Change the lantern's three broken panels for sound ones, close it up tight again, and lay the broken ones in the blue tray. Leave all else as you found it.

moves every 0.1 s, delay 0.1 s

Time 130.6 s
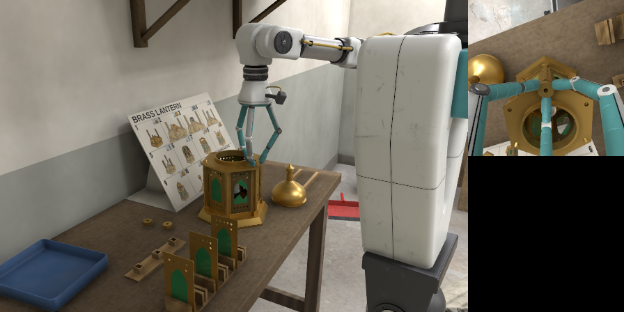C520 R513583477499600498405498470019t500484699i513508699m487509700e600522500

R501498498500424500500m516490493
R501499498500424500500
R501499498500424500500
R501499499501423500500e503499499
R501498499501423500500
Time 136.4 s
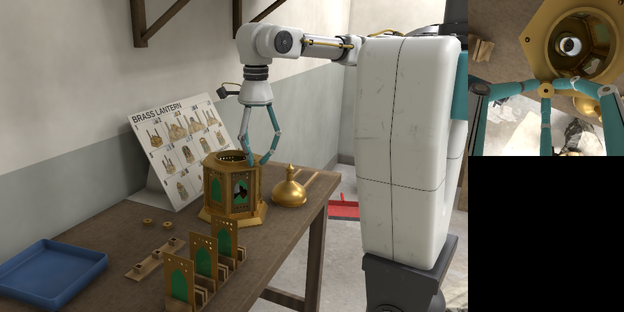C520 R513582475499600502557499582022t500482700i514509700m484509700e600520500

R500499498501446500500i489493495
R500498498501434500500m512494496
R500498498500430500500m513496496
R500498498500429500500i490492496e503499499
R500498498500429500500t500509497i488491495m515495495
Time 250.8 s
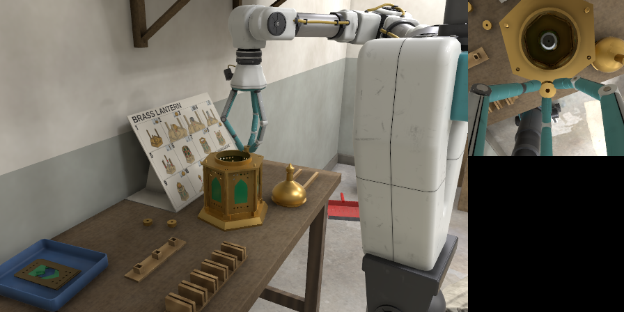C520 R509574474500600501599500515018t500486698i515509699m487508699e598505499

R504515500e507504499
Re503504500
hold
hold
hold
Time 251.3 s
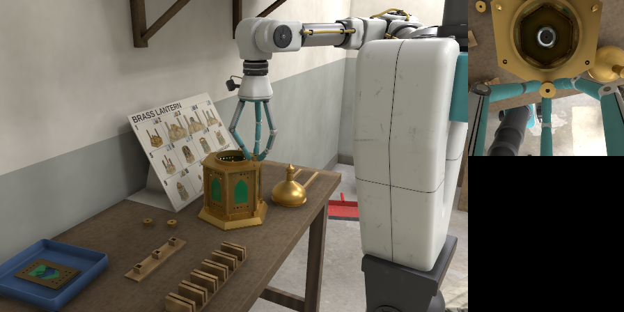C520 R512579475501600501596499529018t500486698i515509699m487508699e601507499

R500499498
R500500498
R499502497t500508498i485491494m513493496
R499503496
R499504497
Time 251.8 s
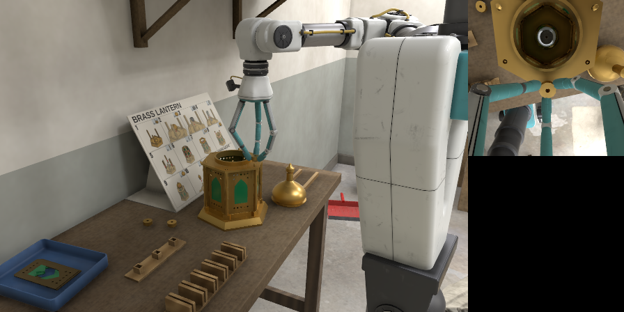C520 R512580475501600501596499528018t500486698i515509699m487508699e601508499

R500504498
R500504498
hold
R500501498
hold
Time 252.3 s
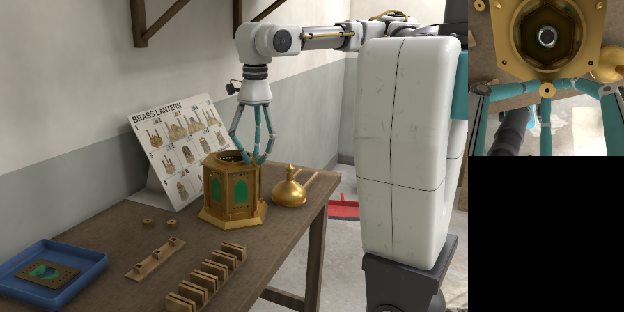C520 R512582474501600501596499528018t500485699i515509699m487507699e601508499

hold
hold
R499499499501525500500t501510497i483491493m515494494
R499499500501550500500i482490493
R499499500500569500500e502499499
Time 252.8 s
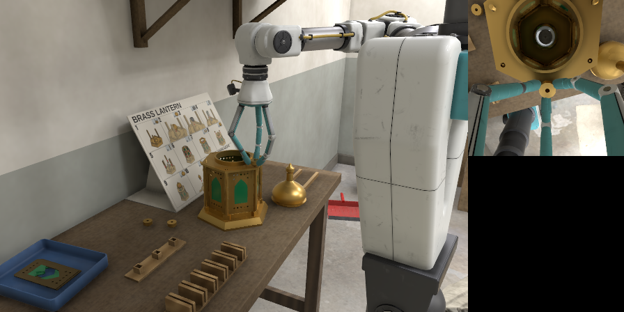C520 R512582474501600501599499515018t500486699i515509699m487508699e601508499

R500499500500574500500i483491493m515493494
R500499500500576500500
R501499500500576500500
R501499500500576500500
R501499500500576500500e503496498
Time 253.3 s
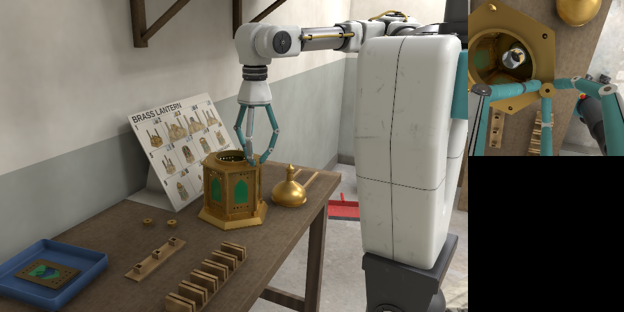C520 R511582476502600500560499420018t500486699i515509699m487508699e601508499

R501499499500576500500
R501499499500576500500
R502499499500576500500e504499499
R502498499500577500500
R502498498500577499500
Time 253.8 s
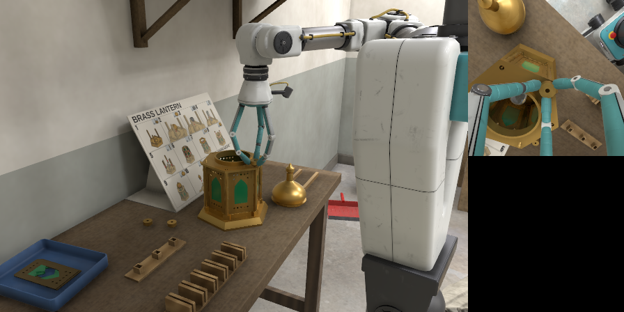C520 R512583478500600498455499411018t500486699i515509699m487508699e601507499

R502499497500576500500e503499499
R501499497500576500500
R501499497500576500500
R501499497500576500500e503497499
R501499497500576500500
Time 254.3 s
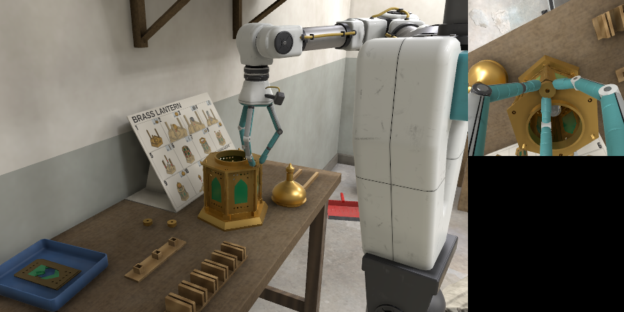C520 R514583477499600499400499501018t500486699i515509699m487508699e602507499

R500498496500576500500
R500499497500577500500
R499499497500577500500e502500500
R499499497500576500500
R499499497500576500500e502496499
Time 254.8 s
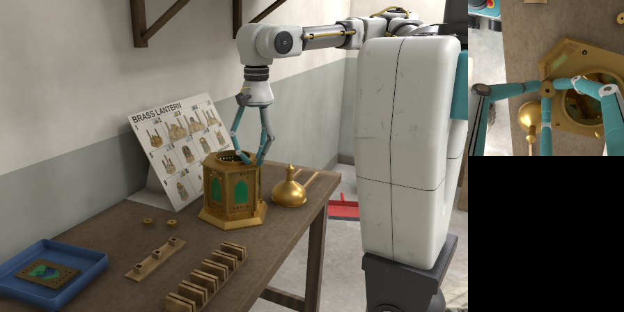C520 R514583475498600500457499590018t500486699i515509699m487508699e601506499

R499499498500576500500
R498498498500576500500
R498498498500572500500
R499499498500552500500
hold
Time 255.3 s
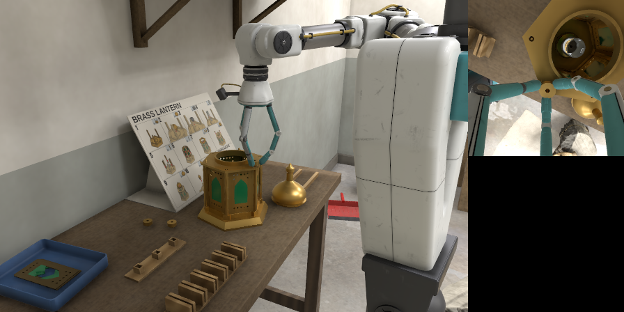C520 R513583474500600501560499580018t500486699i515509699m487508699e601505499

R500499499501510500500
hold
hold
R500498499500500500500
R500498499500499500500t500505499i491496497m507496498
R500498499500497500500t500501500i500500501m500500501
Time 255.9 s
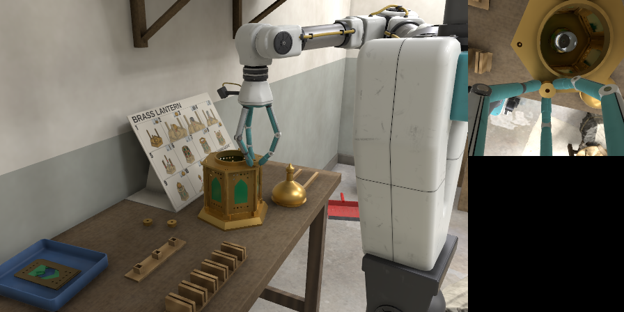C520 R513583474500600502571499570018t500486699i515509699m487508699e601505499

R500497499500483500500t500499500i501500500m499501500e503497499
R500496499500461500500t500499500i501501500
R500495499500441500500t500498499i502501499m499501499
R500495499500429500500t500497500i502501500m499502500
R500496499500425500500i502501500m499501500e504503500
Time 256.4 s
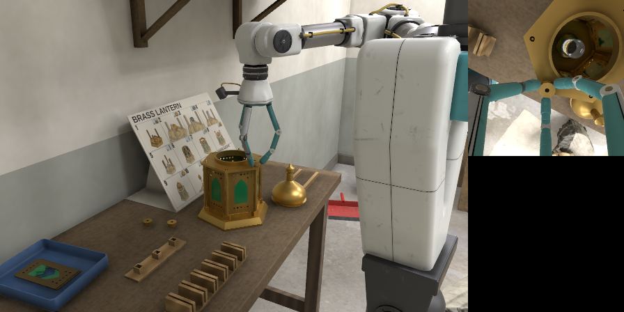C520 R513582474499600502542499591023t500484699i517510699m484509699e601504499

R500498499500424500500i500499500m499501500e504502500
R500499499500424500500i499499500
R500499499500425500500t500499500
R500499499500425500500t500498500i500501500m499500500e504503500
R501499499500424500500i501500500
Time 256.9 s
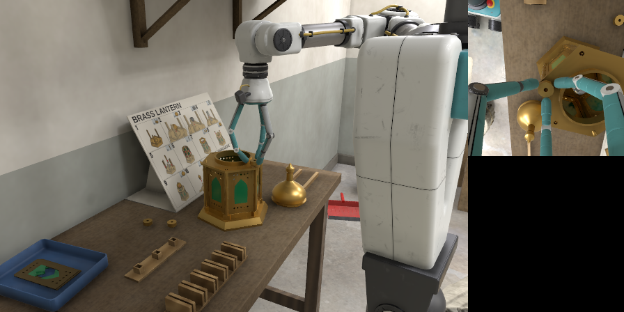C520 R514581476498600500438499578026t500481699i517510699m483510699e601505499

R501499499500424500500
R500499498500424500500i501500500e504503500
R500499498500424500500
R499498498500424500500
R500498498501424500500e503502500
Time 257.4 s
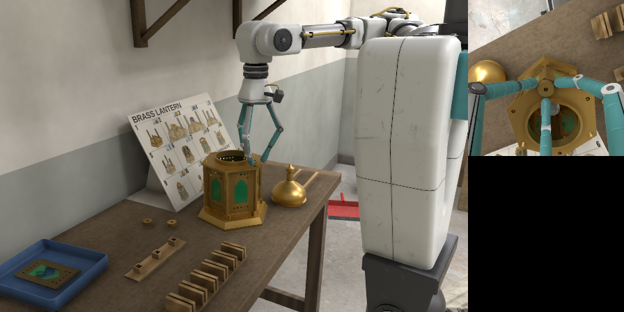C520 R513581477499600498402499479029t500479699i518510699m482510699e601506499

R500499499500425500500
R500499499500425500500
R500499499500424500500
R500498499500424500500
R501499498501424500500e503501499
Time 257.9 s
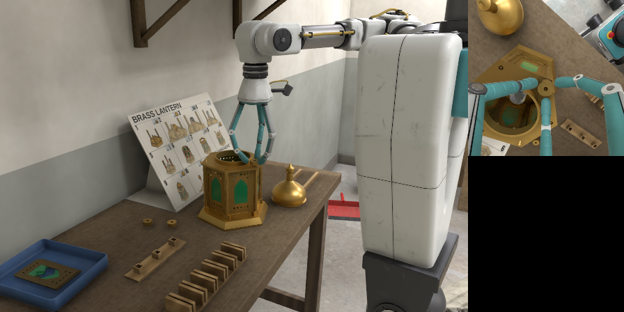C520 R512581477501600498474498403029t500479699i518511699m482510699e601508499

R500499498500424501500
R500498498500424501500e504499499
R500499499500424500500
R500501499501425500500
R500502499500424500500
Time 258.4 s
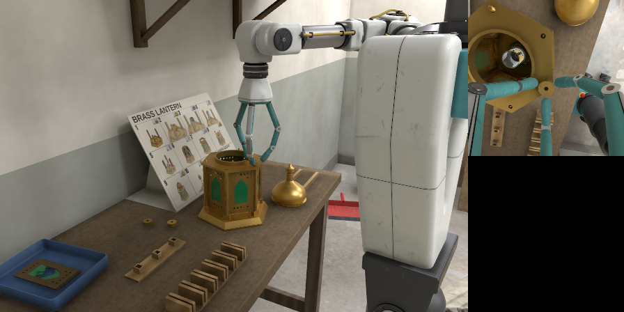C520 R511581476502600500575499434029t500479699i518511699m482510699e601508499

R500503499500424500500
R500502499500437500500
R500501498500461500500
Re505495499
hold
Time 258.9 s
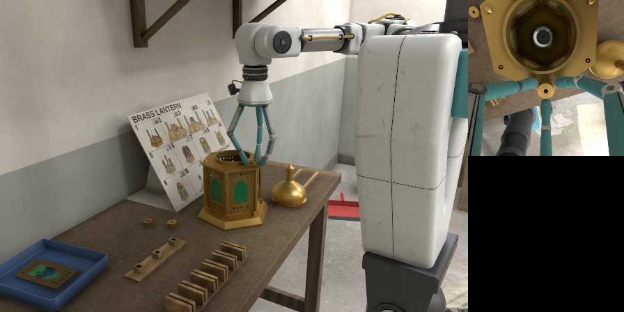C520 R512582475501600502597498525029t500479699i518511699m482510699e601510500

hold
hold
Rt500502500i498499500m502499500
Rt500504500i496498500m504498500
Rt500504500
Rt500504500i496498500m504498500
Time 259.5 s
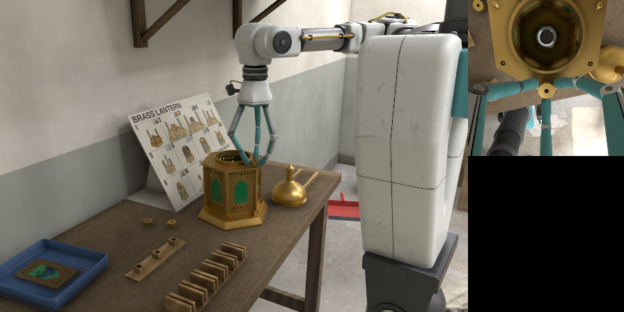C520 R512582475501600501596499529024t500482699i516509699m484509700e601509500

Rt500504500i500500501m499500500
Rt500501500i499499500m502499500
Rt500504498i493496497m508495497
Rt500509497i486492495m515492495
R501499499500504500500t500512495i484491493m517490493
R500499499500525500500t500511496i485491494
R500499499500548500500t500509497i488493495m513492495
R501498499501566500500t500507498i490495496m510493496
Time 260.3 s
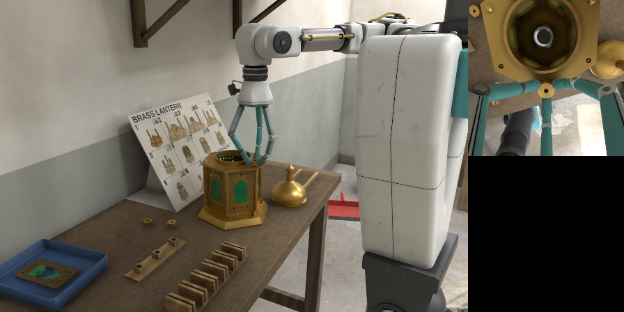C520 R512583475501600501599499514019t500485698i514508699m486509699e601510500

R501498499501574500500
R501498499501576500500t500508498m510492496
R501498499500576500500t500510497i488494496m512491495
R501499499500576500500t500511496i486493495m514490494
R502499499500576500500t500512496i486492495m515490494
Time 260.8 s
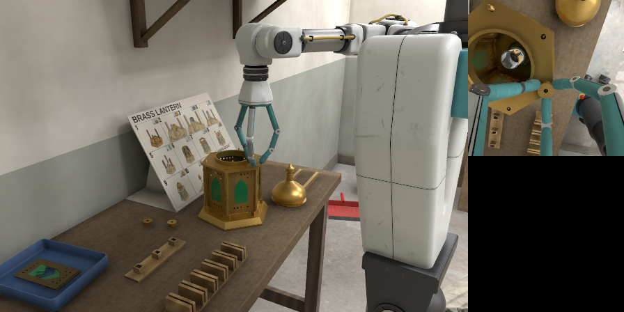C520 R512583476502600500560499420019t500485699i514508699m486509699e601511500

R502498499500577500500
R502498499500577500500t500511497
R502498498500576499500
R502498498500576499500
R501498498500576499500
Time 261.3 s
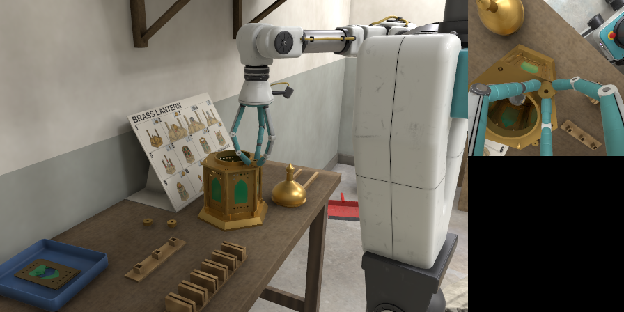C520 R513583477501600498455498411019t500485699i513509699m486509699e602512500

R501499497500576500500
R501498497500576500500
R501498497500576500500
R501499497500577499500i488491495m513488494
R501499497500577499500
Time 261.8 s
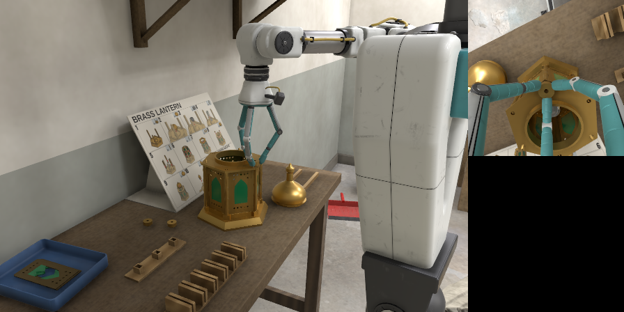C520 R514583477498600498400498501017t500486699i513508699m487510699e602513500

R500499497500577500500
R500499497500576500500
R500499498500576500500
R500499498500576500500
R500499498500576500500m513486494
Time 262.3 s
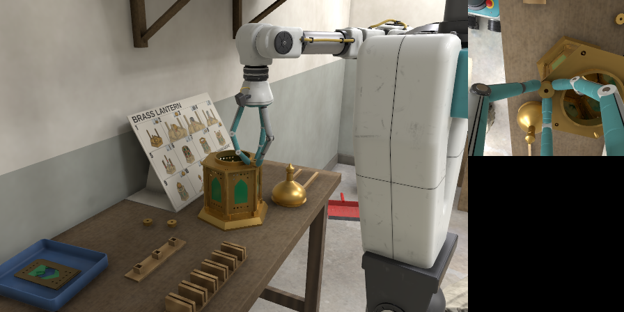C520 R514583475498600500457499590018t500485699i513508699m487510699e601514500

R500499498500576500500
R500499498500576500500
R500498498500572500500
R499498498500552500500
hold
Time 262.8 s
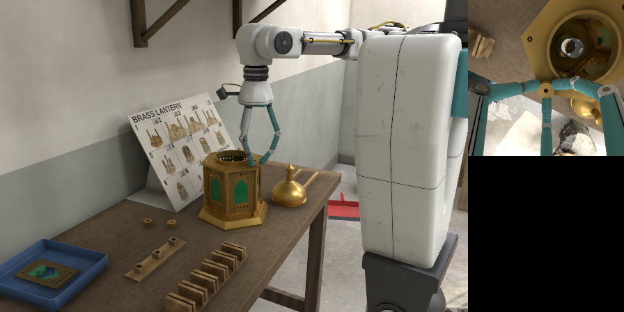C520 R513583475499600502560499580018t500485699i513508699m487509699e601515500

R500499498500510500500m512486494
Re503473498
Re503473498
Re502473497
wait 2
R500498498500498500500t500506498i494495497m506493497
R500497498500492500500t500499500i500500501m500500501
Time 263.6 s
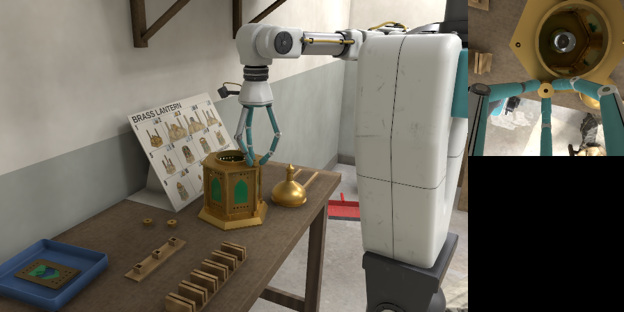C520 R513583475500600502571499570018t500485699i513508699m486508699e601515500

R500496498500472500500i501500500m499500500
R500496498501450500500t500498500i501500500m499501500
R500496498501433500500t500498500i502500499m498501499
R500496498500427500500t500498500e504501500
R500497498500425500500e502498499
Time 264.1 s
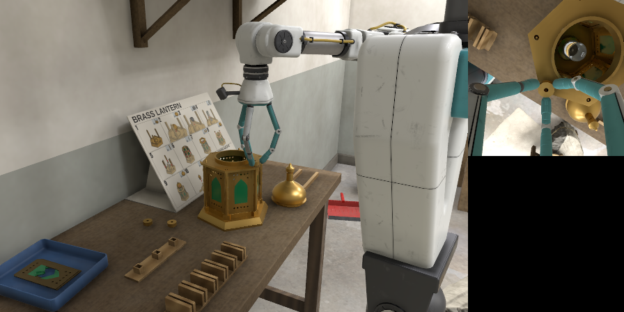C520 R513582475499600502532499595023t500482699i515509699m484510699e601516500

R500498499500424500500t500499500i501501500
R500498499500424500500t500499500i502501500m499500500
R501499499500424500500t500498500
R500499499500424500500
R500499499500424500500e504502500
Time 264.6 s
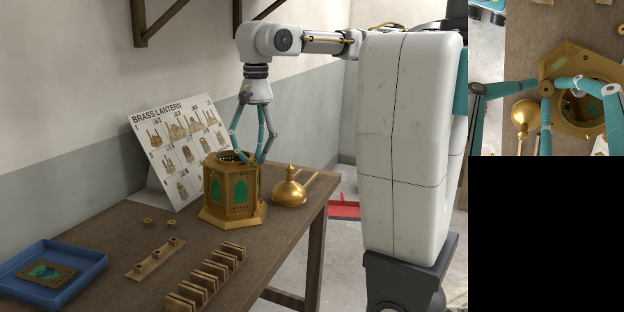C520 R514581476498600500429499571028t500480699i518511699m483510699e601516500

R500499499500424500500
R501498499500424500500
R501498499500424500500e502499499
R501499498501424500500
R500499498501424500500
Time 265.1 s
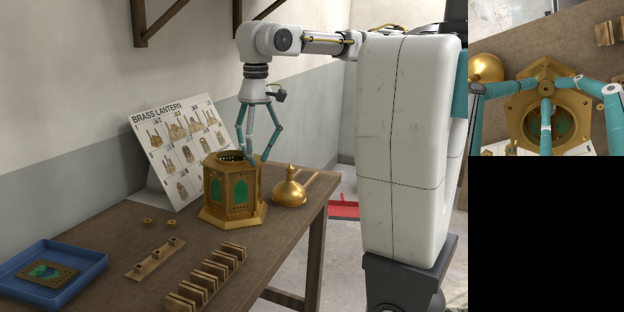C520 R513581477499600498405499468029t500479699i518511699m482510699e601516500

R500500498500424500500
R500499499500424500500
R500499498500424500500e505501500
R500498498500424500500
R500498498500424500500
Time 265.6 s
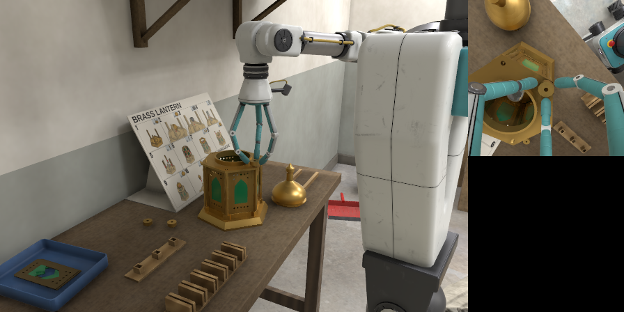C520 R512582477501600498486499401029t500479699i518511699m482510699e601517500

R500498499500424500500
R500499499500424501500e504500499
R500500498500424501500
R500501498500424500500
R500502498501424500500
